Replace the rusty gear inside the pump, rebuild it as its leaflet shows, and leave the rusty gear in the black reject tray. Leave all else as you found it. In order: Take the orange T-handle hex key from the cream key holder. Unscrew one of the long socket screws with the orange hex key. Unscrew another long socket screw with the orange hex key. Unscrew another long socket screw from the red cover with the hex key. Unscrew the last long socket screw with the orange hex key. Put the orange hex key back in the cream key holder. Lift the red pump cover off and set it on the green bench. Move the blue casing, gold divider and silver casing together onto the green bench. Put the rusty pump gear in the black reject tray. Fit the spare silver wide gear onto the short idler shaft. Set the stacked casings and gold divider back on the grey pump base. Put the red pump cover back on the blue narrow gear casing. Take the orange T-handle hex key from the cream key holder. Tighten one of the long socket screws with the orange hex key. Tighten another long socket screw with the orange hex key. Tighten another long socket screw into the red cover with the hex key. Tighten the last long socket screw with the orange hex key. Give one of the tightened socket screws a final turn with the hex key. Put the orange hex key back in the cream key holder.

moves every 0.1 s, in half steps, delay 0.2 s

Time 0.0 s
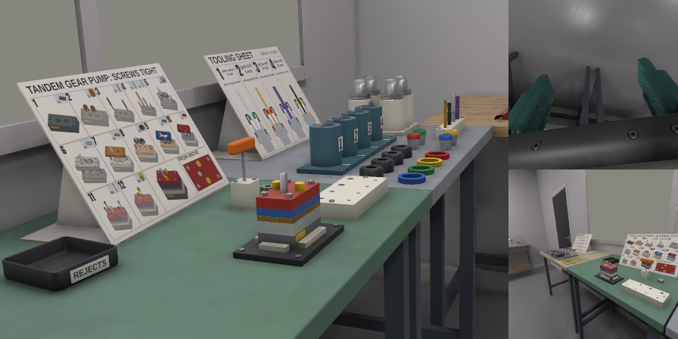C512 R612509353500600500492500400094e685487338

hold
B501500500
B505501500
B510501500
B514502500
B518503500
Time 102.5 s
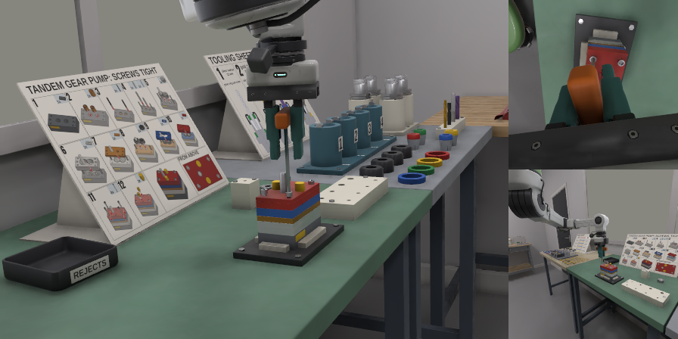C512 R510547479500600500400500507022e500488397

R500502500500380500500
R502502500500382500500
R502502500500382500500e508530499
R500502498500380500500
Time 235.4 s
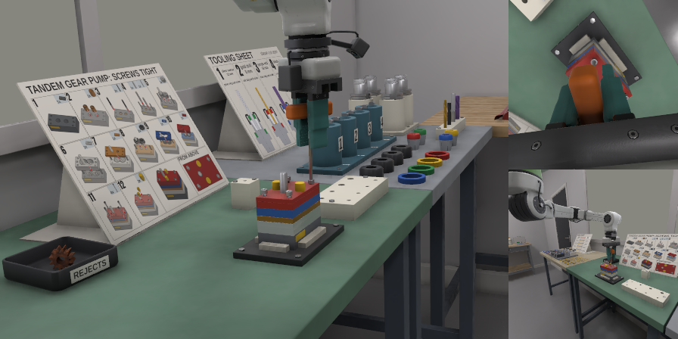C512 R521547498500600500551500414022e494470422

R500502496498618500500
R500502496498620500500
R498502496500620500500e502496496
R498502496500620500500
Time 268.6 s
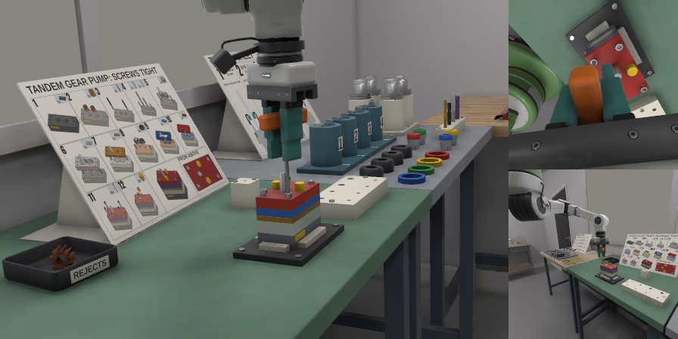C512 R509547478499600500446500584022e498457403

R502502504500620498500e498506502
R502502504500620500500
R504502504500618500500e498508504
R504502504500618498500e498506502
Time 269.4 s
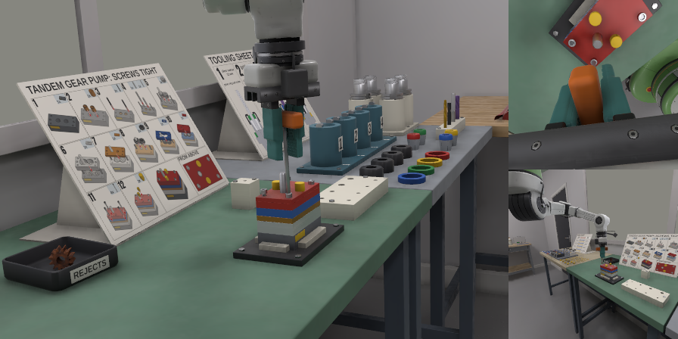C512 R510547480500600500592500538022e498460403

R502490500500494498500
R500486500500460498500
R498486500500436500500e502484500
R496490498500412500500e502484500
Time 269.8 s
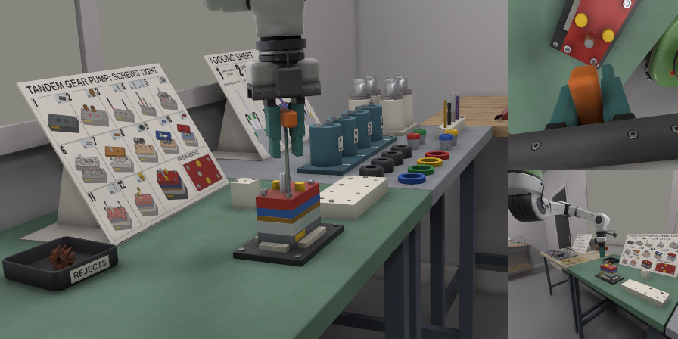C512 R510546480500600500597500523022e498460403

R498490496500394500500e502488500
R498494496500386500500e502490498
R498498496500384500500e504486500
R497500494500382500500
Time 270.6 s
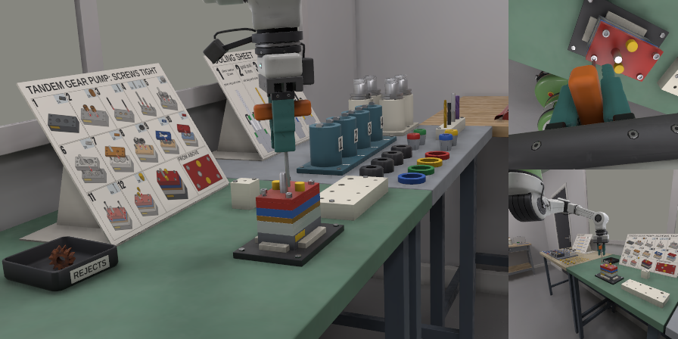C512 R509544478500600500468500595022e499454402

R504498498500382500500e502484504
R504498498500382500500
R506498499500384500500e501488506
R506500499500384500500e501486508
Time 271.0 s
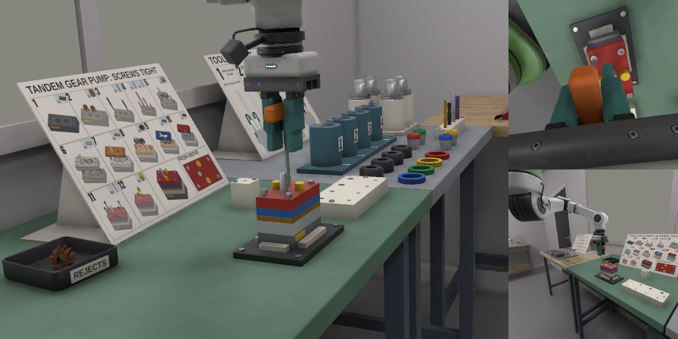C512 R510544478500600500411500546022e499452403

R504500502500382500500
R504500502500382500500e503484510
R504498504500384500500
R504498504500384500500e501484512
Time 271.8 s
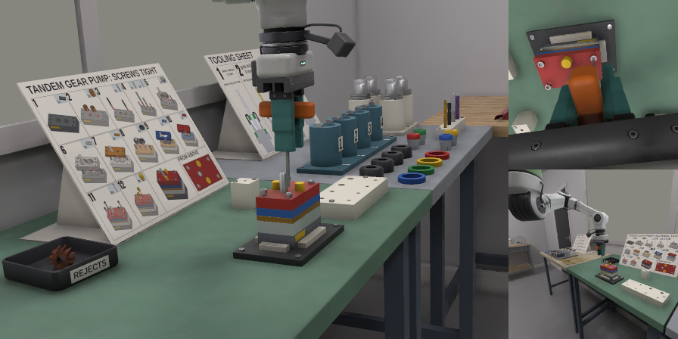C512 R512544478500600500469500405022e500446407

R498498504500386500500
R498500502502402500500e495526489
R498500502502424500500
R500500500500458500500
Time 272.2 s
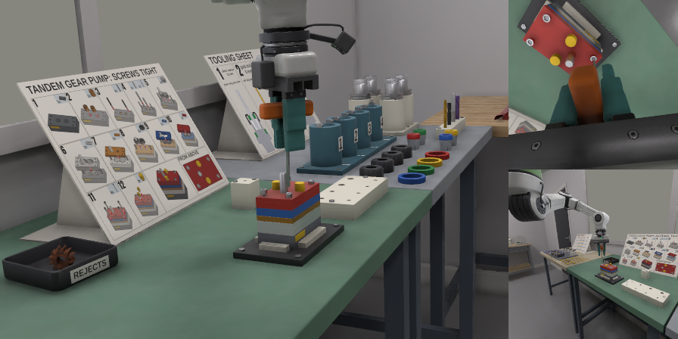C512 R511544479500600500551500414022e500446408

R500498500500486500500
R500498500500498500500
hold
R500502502
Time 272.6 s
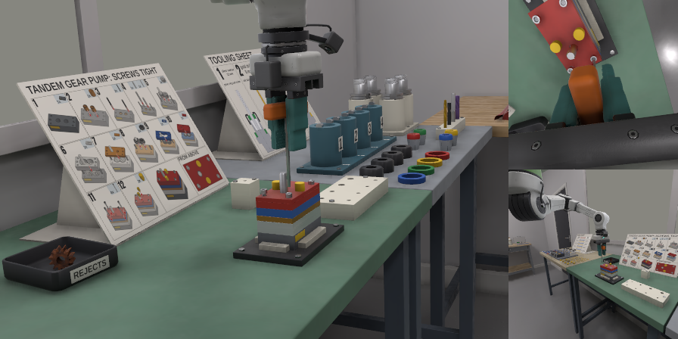C512 R511544479500600500572500430022e499449406

R502510500
R502516500
R502516500
R500510500500504500500
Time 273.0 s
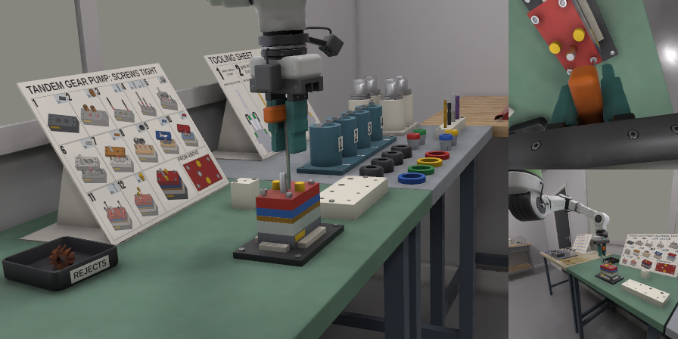C512 R511546479500600500572500430022e499450407

R502506500500528500500
R502502498500558500500
R502502498500590500500e499510494
R502502496500610500500
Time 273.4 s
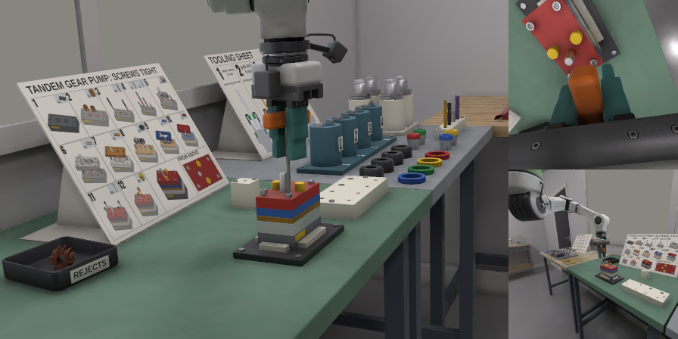C512 R511547479499600500561500421022e499451407

R502502496498618500500e499508494
R502502496500620500500
R500502496500620498500e499510492
R498502496500620498500
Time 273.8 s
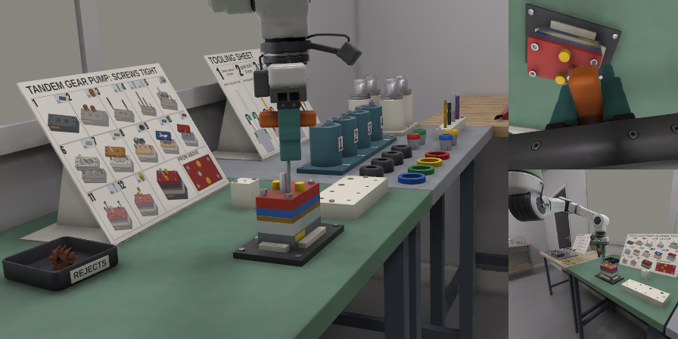C512 R512547479499600500486500401022e499453405

R498502496500620500500e502504496
R498502496500620500500
R496502498500620500500e500510496
R496502498500620500500
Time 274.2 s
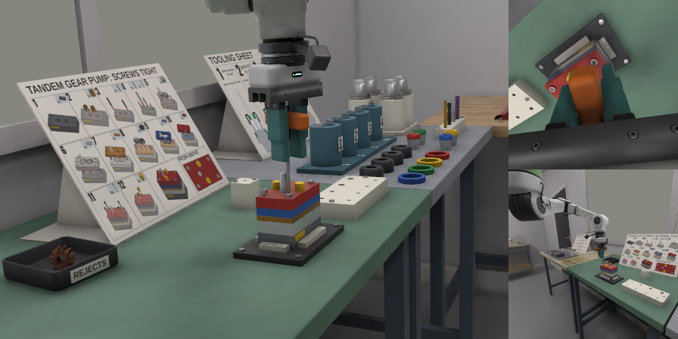C512 R511548478500600500415500448022e499455404

R496502500500620500500e500506498
R496502502500620500500
R496502502500620500500e498508502
R498502504500620500500
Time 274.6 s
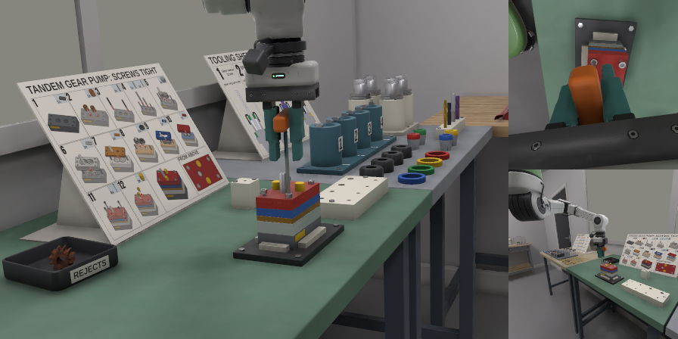C512 R510548478500600500406500534022e499457402

R498502504500618500500e498508502
R498502504500618500500
R500502504502620498500e500508500
R500502504500620498500
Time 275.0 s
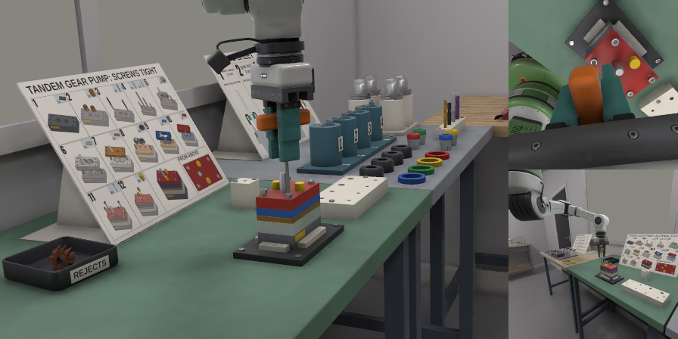C512 R509548478499600499466500594022e498458403

R503502506500620500500e498506502
R504502504500620500500
R504502504500620500500e498506502
R504502504500616498500
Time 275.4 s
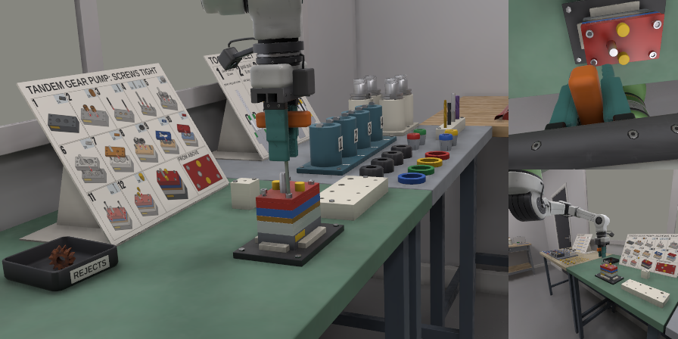C512 R509548479500600500552500586022e498459403

R504502502500600498500e500502502
R504502502500578498500
R504502500500546500500
hold
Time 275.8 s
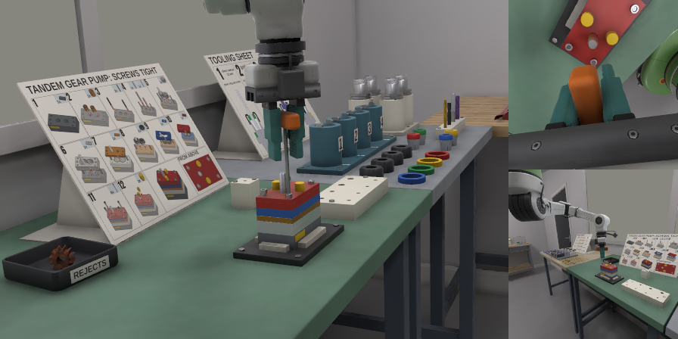C512 R510548480500600500597500525022e498460403

hold
hold
R500500500498484498500
R500500500498470498500
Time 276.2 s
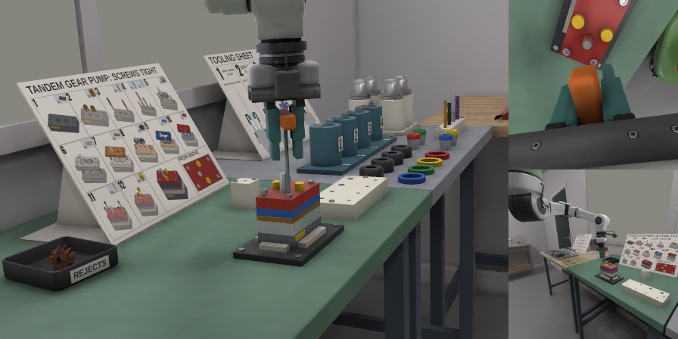C512 R510548480500600501599500512022e498460403

R500494500500476500500
R502490500500486500500
R500490500500476500500e500490502
R498494500500456500500e500488502
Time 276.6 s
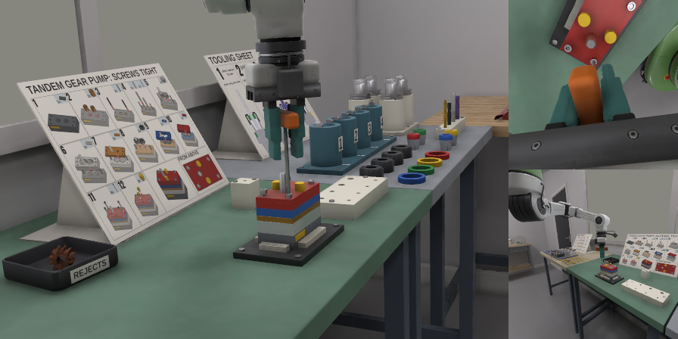C512 R510547480500600500596500527022e498461403

R498496498500434500500
R498498498500418500500e502496498
R498498498500412500500
R498500496500414500500e502492498
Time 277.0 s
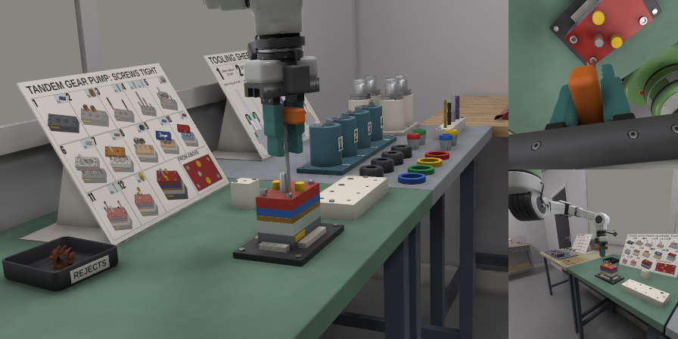C512 R510546480500600500579500561022e498459403

R498500496500426500500
R500500498500444500500
R500504500500468500500
R500506500
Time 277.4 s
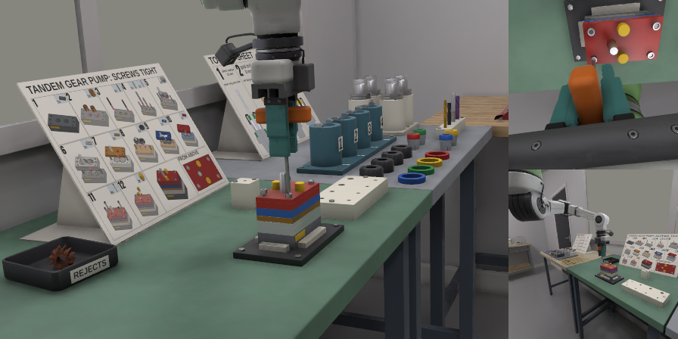C512 R509546479500600500533500594022e498458403

R500508500
R500508500500504500500
R502504500500524500500e500496500
R502502502500548500500
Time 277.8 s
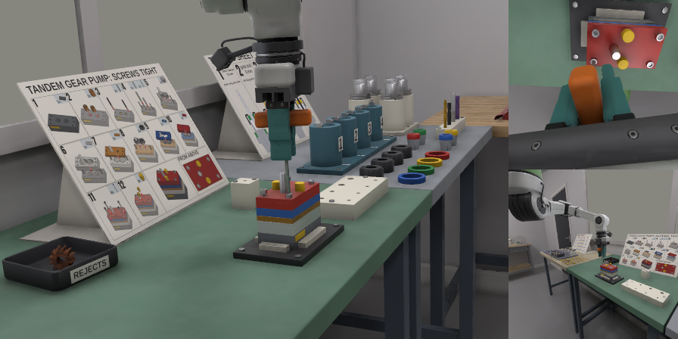C512 R509548479500600500524500597022e498459403

R502502502500572500500
R504502504500586500500e498506502
R504502504500582500500
R502502502498566500500
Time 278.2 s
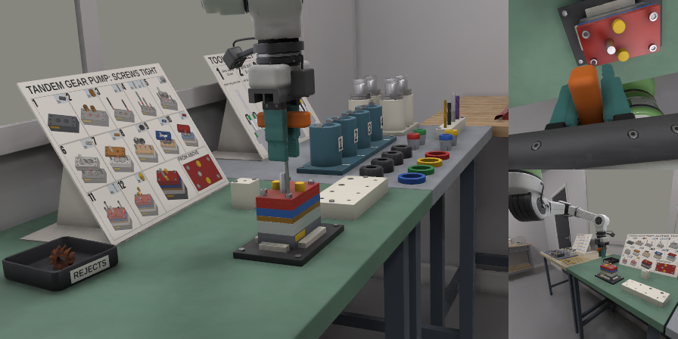C512 R509548479500600500559500581022e498459403

R502502502498540498500
hold
hold
hold
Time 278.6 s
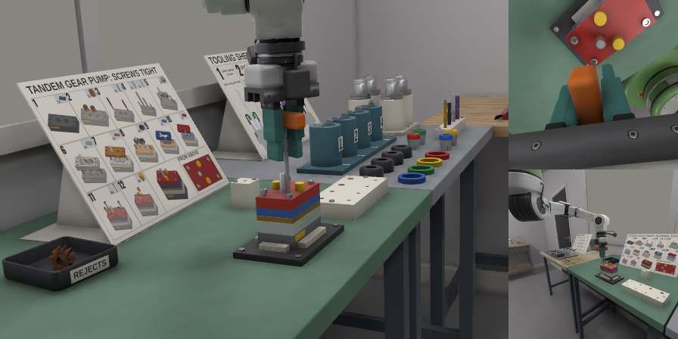C512 R510548480500600501584500555022e498460403

R500502502498488498500e498492504
R500500500500472498500
R500494500500476500500
R502490500500486500500
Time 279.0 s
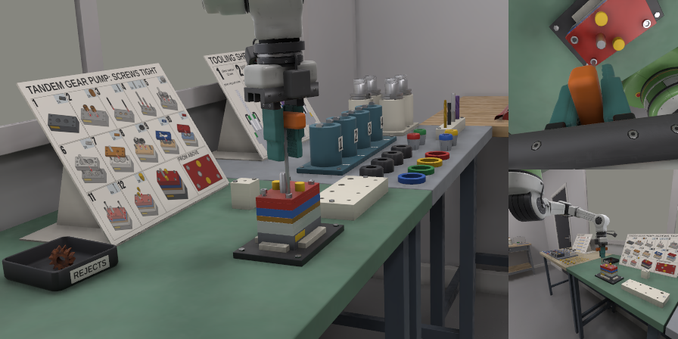C512 R510548480500600500580500560022e498459403

R500488500500470500500
R498488498500440500500
R498484498500410500500e504482498
R496480496500392500500e506474499
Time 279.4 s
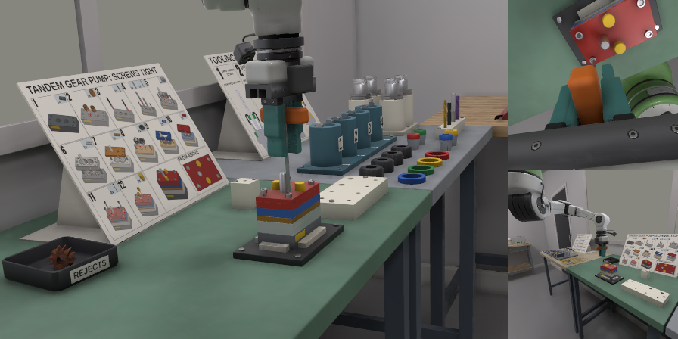C512 R510546480500600500565500576022e498458403

R496478496500384500500e506474497
R496482498500382500500e506474499
R494488501500380500500e504480504
R494492501500380500500e502486504
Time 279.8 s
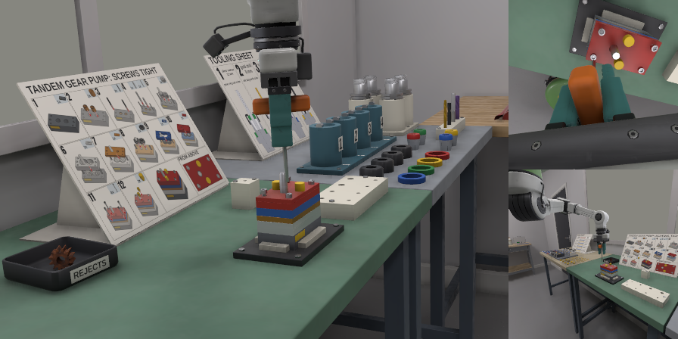C512 R509542479500600500490500600022e499454402

R494496501500382500500e503484506
R494500503500382500500
R492500503500380500500e503482512
R493498505500380500500e504476514
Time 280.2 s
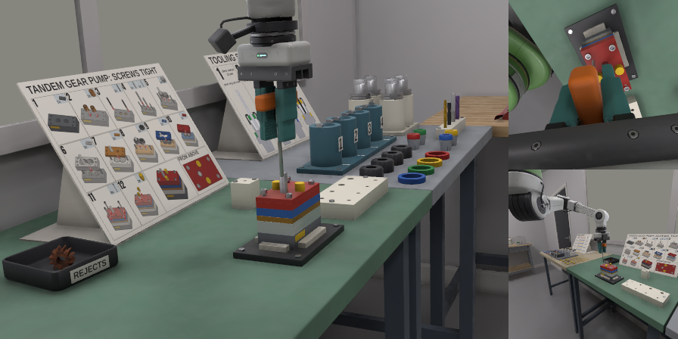C512 R507541479500600500417500556022e500450403

R493498507500380500500e502480516
R493498507500380500500e502484514
R493498509500382500500e502482516
R495500509500382500500e502484518
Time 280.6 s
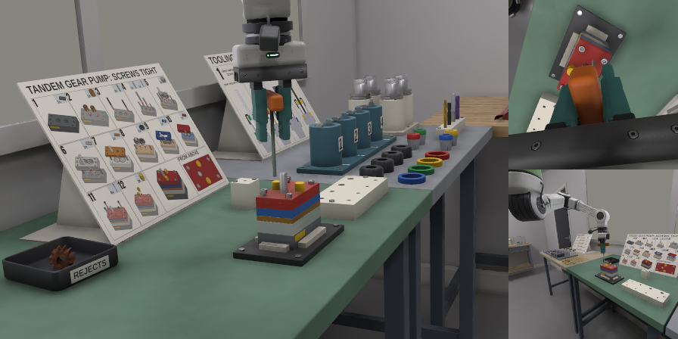C512 R506541480500600500405500470022e500446406

R493500511500380500500e502482520
R493500509502380500500e506476519
R493498509502384500500e501494508
R493498507500386500500e496508502
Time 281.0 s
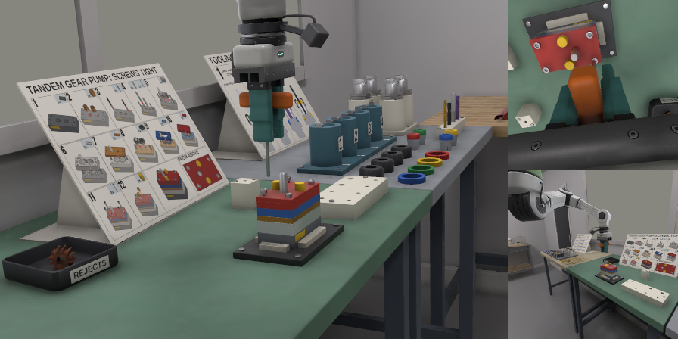C512 R504541482500600500463500407022e501442410

R493500507500384500500e499498508
R495500507500384500500e504486516
R496498504500398500500e498504502
R498498504500420500500e490532485
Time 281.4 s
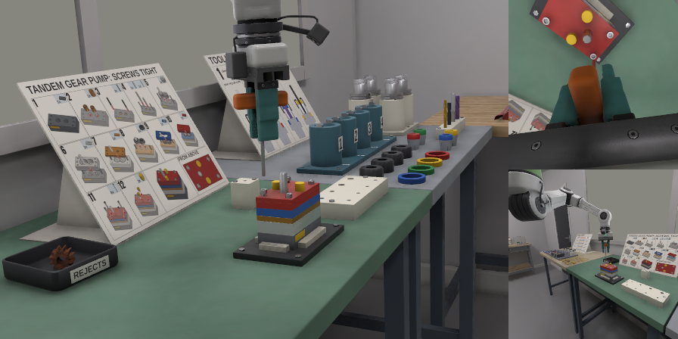C512 R503541484500600500546500411022e501441412

R498500502500454500500
R498500500500482500500
R500498500
hold
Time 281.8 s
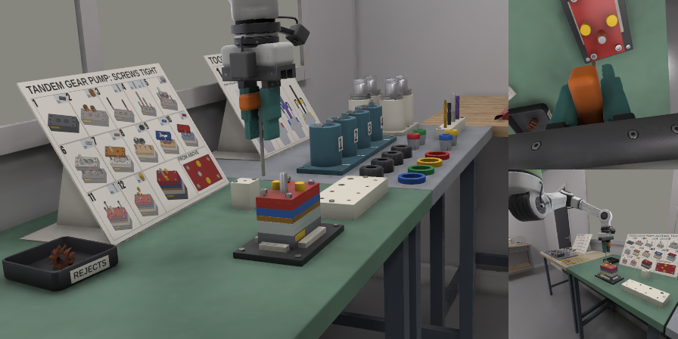C512 R502541485500600500582500443022e500444411

R500500500
R500510498500496500500
R500522498500494500500
R500524500500496502500
R502520500
